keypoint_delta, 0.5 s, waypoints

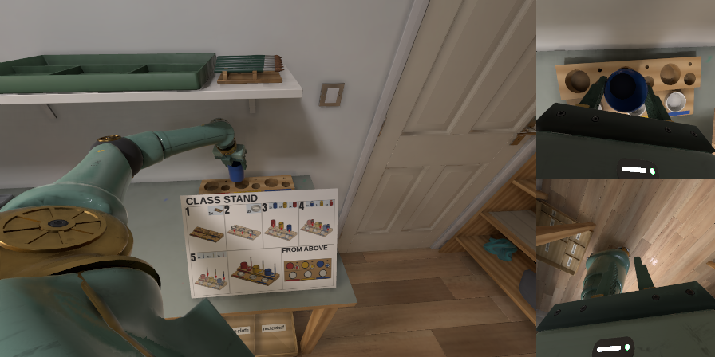R 407 485 -33, 4 100 4, 75 0 -66, 30. L -132 472 666, 8 91 41, 98 0 -19, 63. Base. Head 41 39. Camera 628, 0 63 78, 100 0 0

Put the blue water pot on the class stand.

R500500500 L500500500494500501505500499 B545462499
